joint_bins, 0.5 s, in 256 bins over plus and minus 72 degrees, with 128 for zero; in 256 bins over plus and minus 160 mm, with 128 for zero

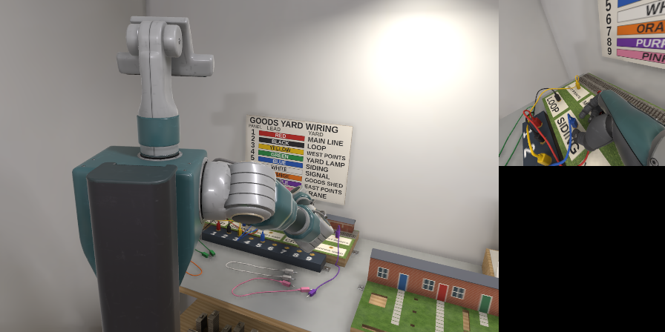R joints 49 28 -36 46 99 -60 -13, 680 -144 55, -20 72 -66, 97 26 -2, 13, tips 15 27 124, 15 66 125, 7 44 74, -10 41 65, -22 39 60. Torso joints 728. Camera -616 -199 675, 95 4 -30, 5 -100 2

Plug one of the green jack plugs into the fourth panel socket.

124 151 115 185 91 145 193 33 128 128 128 128 128 128 128 128 128 128 127 129 128 128 128 128
